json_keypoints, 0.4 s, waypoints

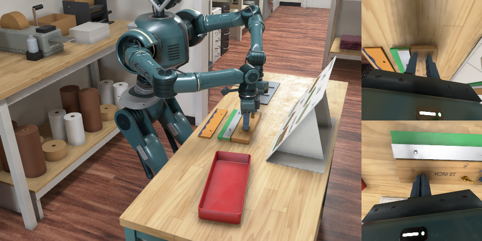R 522 -196 46, 0 0 -100, -41 91 0, 2. L 481 -33 38, 3 -21 -98, 99 -10 5, 23. Base. Camera 991 -1452 760, -46 76 -46, 86 50 -3
{"right": {"points": [522.3, -196.5, 166.1, 526.8, -206.4, 46.1, 517.6, -186.0, 46.2]}, "left": {"points": [477.2, -7.7, 155.8, 502.4, -34.8, 39.6, 459.5, -30.5, 37.3]}, "base": [0.0, 0.0, 0.000]}

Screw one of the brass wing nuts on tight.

{"right": {"points": [510.0, -202.5, 178.3, 513.9, -211.3, 58.3, 505.6, -192.9, 58.4]}, "left": {"points": [477.1, -7.5, 151.0, 502.3, -33.8, 34.6, 459.3, -29.5, 32.4]}, "base": [-0.1, 0.0, 0.000]}
